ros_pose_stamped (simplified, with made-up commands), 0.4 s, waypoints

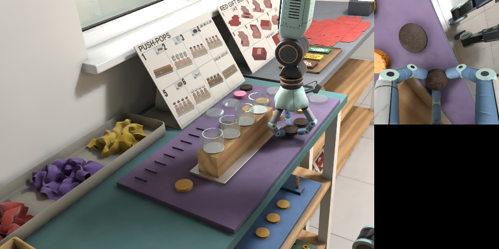R 308 19 29, 0 0 -100, -53 85 0, 40, tips 0 -27 132, 25 13 131, -25 13 132. Base. Camera -99 985 651, 55 -68 -48, -81 -58 -10
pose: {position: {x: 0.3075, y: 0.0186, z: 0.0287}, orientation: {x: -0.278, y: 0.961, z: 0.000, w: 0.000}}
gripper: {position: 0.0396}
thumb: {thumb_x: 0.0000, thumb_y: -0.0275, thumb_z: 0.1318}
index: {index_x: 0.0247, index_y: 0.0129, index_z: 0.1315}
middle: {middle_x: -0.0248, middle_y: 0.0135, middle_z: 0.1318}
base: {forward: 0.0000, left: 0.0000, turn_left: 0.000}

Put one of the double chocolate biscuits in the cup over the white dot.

pose: {position: {x: 0.3243, y: 0.0356, z: 0.1106}, orientation: {x: -0.277, y: 0.961, z: -0.006, w: 0.001}}
gripper: {position: 0.0249}
thumb: {thumb_x: 0.0000, thumb_y: -0.0208, thumb_z: 0.1294}
index: {index_x: 0.0141, index_y: 0.0081, index_z: 0.1278}
middle: {middle_x: -0.0141, middle_y: 0.0077, middle_z: 0.1278}
base: {forward: 0.0003, left: -0.0002, turn_left: 0.001}
